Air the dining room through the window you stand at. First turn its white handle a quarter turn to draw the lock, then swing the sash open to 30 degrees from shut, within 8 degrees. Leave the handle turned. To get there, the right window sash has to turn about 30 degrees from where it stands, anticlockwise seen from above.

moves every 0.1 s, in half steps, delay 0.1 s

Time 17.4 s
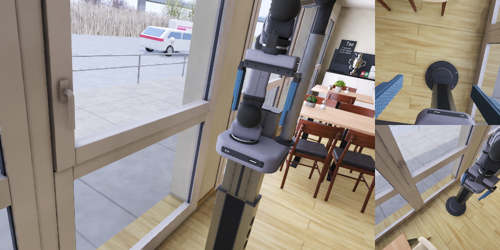C522 R558553416500600499416500555128e574507487

hold
R500504500
R500512500e500512500
R500524500e500526500
R500534500e500538500
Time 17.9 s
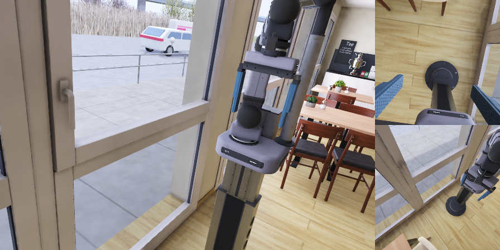C522 R558555416500600499416500555128e574508487

R500544500e500542500
R500554500e500542503
R500550500e501542502
R500544500e500542500
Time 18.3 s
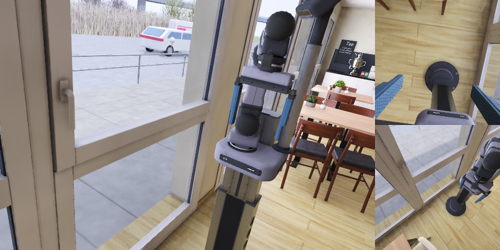C522 R558566416500600499416500555128e574516487

R500542500e500542500
R500542500e500542500
R500542500e500542500
R500542500e500542500
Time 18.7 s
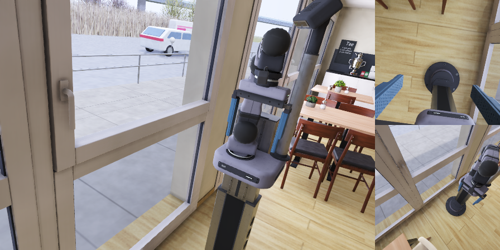C522 R558575416500600499416500555128e574525487

R500542500e500542500
R500540500e500542500
R500538500e500542500
R500540500e500542500
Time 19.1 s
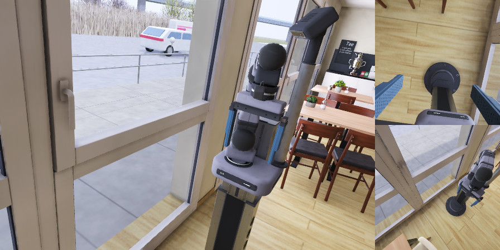C522 R558584416500600499416500555128e574534487

R500542500e500542500
R500542500e500542500
R500538500e500542500
R500532500e500542497
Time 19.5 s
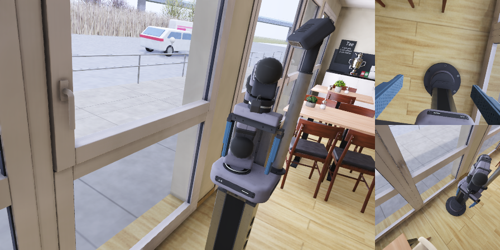C522 R558593416500600499416500555128e574544487

R500524500e499536496
hold
hold
hold
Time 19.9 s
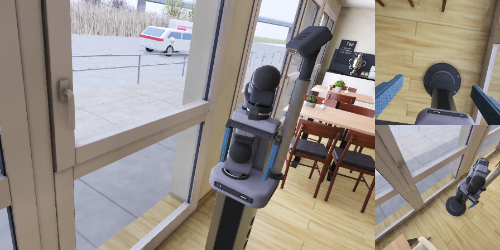C522 R558597416500600499416500555128e574551487

hold
hold
R477502503499502506500
R451504505497506512496
R427504507495510519500
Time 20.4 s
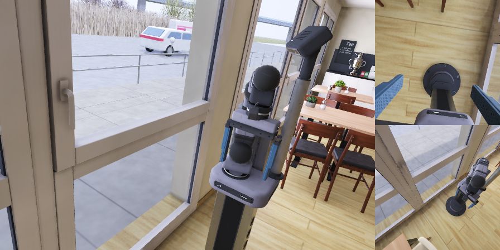C522 R556597416498600499417499555128e574550487

R409504510494512525496
R397502512494512528500
R393500512492514529496
R390500512492516532500
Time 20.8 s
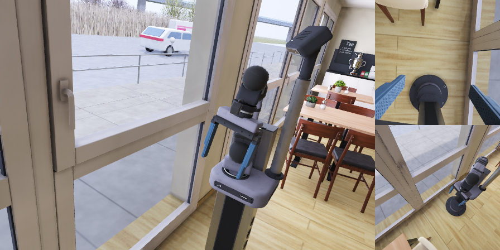C522 R537598418482598495423489562121e573550490

R390500512493516533497
R390498512493516533500
R393498512491516535496
R397496514491514535500
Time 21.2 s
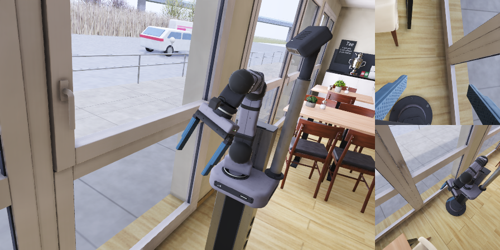C522 R514598420460591493435477572114e573550492

R401494513491514535496
R403494512491516535500
R407496511493516533497
R411494513493516533500
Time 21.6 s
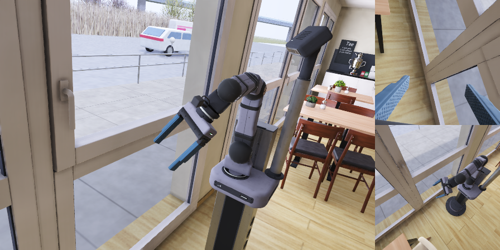C522 R492597422438578493451468581106e573550493

R414492514491516535496
R417492514491516535500
R421492513491516535497
R426492512493514533500
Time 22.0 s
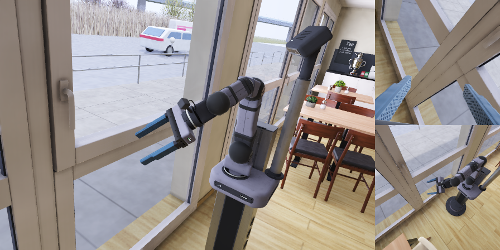C522 R473595425421561498469463588099e571550490

R430490514493514533496
R433488514491516535500
R437490514490516533497
R440490514492516532500
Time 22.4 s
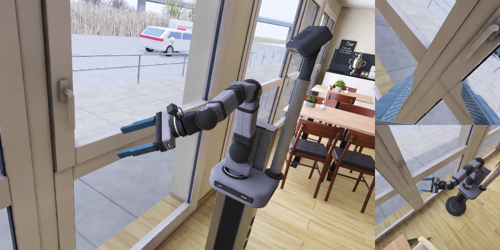C522 R458593428408540505489464592092e566551485

R444488516493516533496
R448488515493514533500
R453488514493514533496
R455486514493516533500
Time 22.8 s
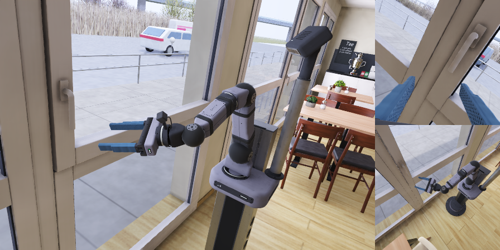C522 R445590431403518514508469595085e559555478

R460486514493516533497
R464486515493516533500
R467486516492514532496
R470486513492514532500
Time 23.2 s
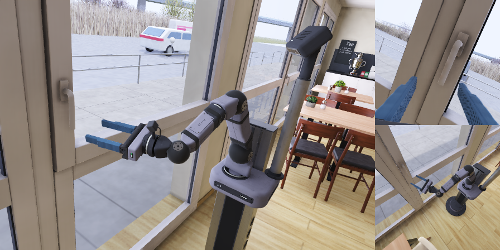C522 R436587434404496526526479594078e550561469

R474486515493516533500
R480490513493514531500
R486490511494512525496
R492490509496508518500
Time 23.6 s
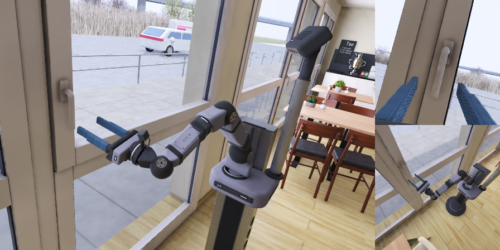C522 R430585437410476537540493591074e541570461

R495494506498506514500
R497498502
hold
hold
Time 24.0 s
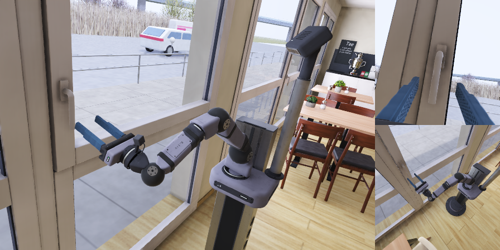C522 R429583438415468542545500589070e537576459

R488498507500500500495
R471494512500500500487
R456492519
R450488524500500500490
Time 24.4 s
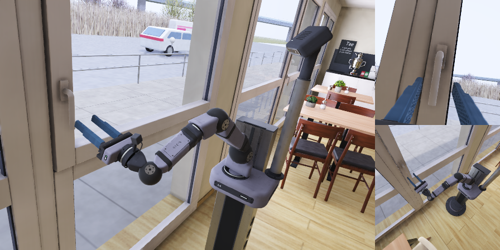C522 R426583440415468542545500589057e536576459

R448488525
R453486524500500500495
R462488520
R473490514500498500496
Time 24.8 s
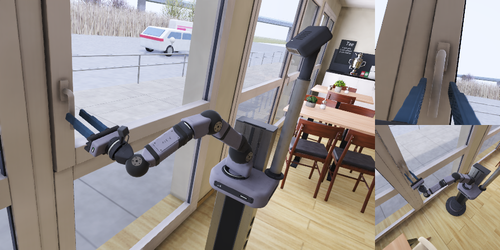C522 R415580445416468543545500589042e530580461

R483494508
R491496505
hold
hold
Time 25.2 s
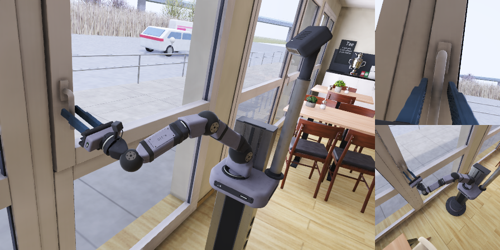C522 R411578447415468542545500589038e528581462

R500500500500500500462
hold
hold
hold
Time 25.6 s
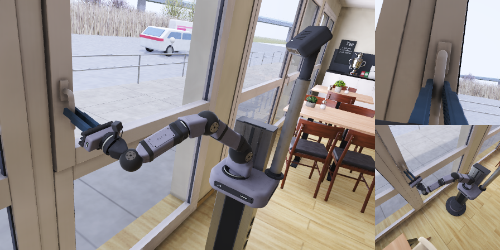C522 R411578447415468542544500590018e528581462

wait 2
R502500503506500495500
R505500506514500492500
R509498511522500486500
R511498514528500481500
R509496515531500478500
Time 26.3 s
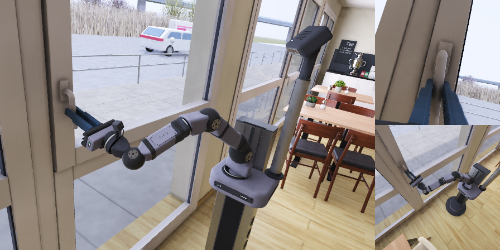C522 R412578448414469539544490589018e530577464

R509496515531500478500
R511494514530500479500
R510494513530500479500
R510492513531500478500
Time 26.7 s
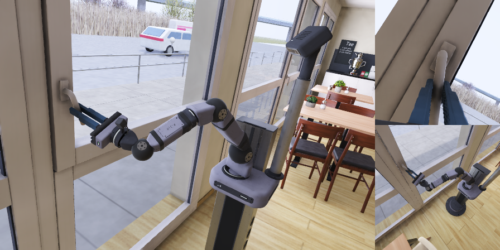C522 R414577451409474533541464584018e535569470

R510492513531500478500
R509490511531500478500
R509490511531500478500
R507488509531500478500
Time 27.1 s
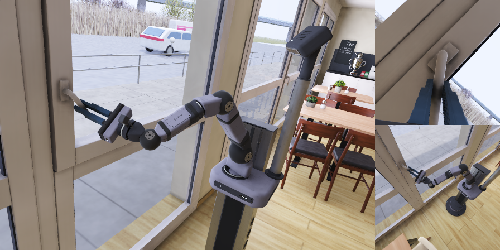C522 R416575454406481528534440572018e541563475

R507488509531500478500
R506488508531500478500
R506486508531500478500
R505486506531500478500
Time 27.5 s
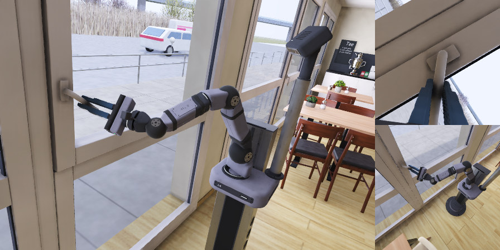C522 R417573457404489524523420556018e546559480

R505486506532500475500
R504486505532500475500
R502486503531500478500
R501484502531500478500
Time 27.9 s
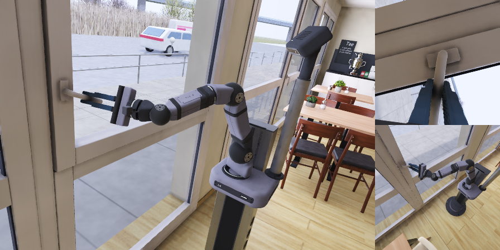C522 R419569458403500523509407536018e550556483

R501484502531498478500
R500486500531498481500
R500488500528500483500
R499492498521500488500
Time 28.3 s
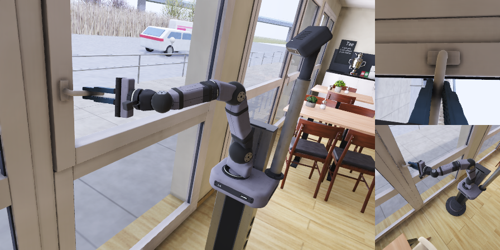C522 R419565459403509523494401515018e552555484

R499496498514500492500
R499500498509500495500
hold
hold
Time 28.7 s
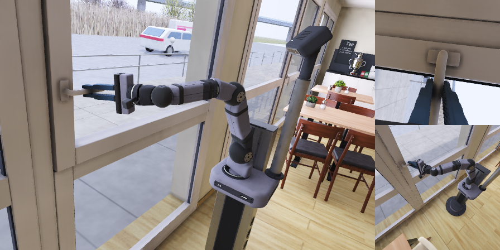C522 R419564459404512524489401507018e551556483

R502500496508498497500
R508500491
R519500485508496497500
R530500477
R542500470508494497500
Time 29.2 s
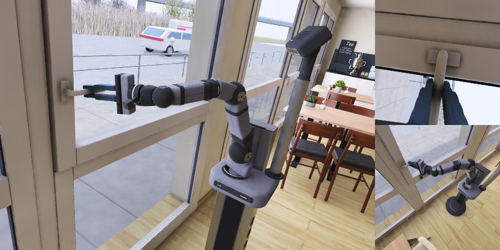C522 R421564458404512524489401507018e553555484

R555500463506492498500
R565500457506490498500
R574500452505490496500
R582500449505490496500
